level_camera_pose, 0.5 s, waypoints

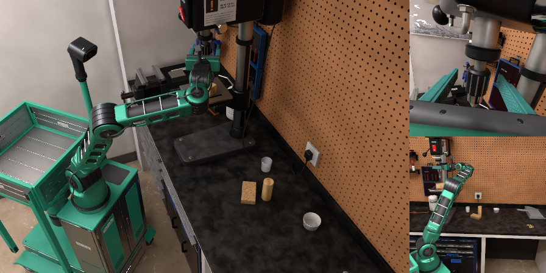R -2 766 1380, 8 9 99, 100 0 -8, 90. Camera 1329, -1 68 74, 100 1 0
R500691595508509599600500492090

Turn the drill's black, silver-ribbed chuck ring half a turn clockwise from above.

R500691596507509599600500493090
